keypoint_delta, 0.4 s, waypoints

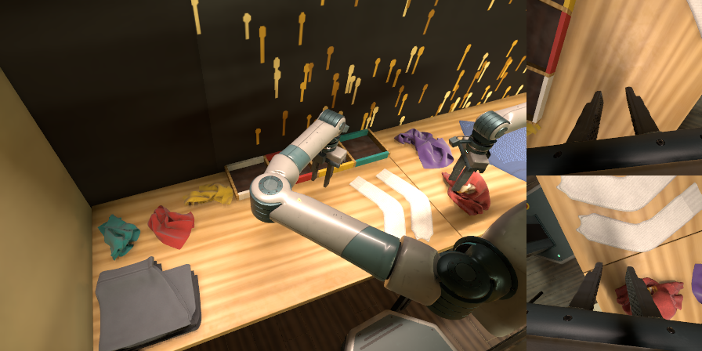R 682 887 784, 0 100 0, 15 0 99, 40. L 200 883 797, 0 100 0, 79 0 -61, 39. Base. Camera 1097, -1 73 68, 100 1 0

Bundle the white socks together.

R498500500500500500500500500 L498501499500500501500500501 B484461452
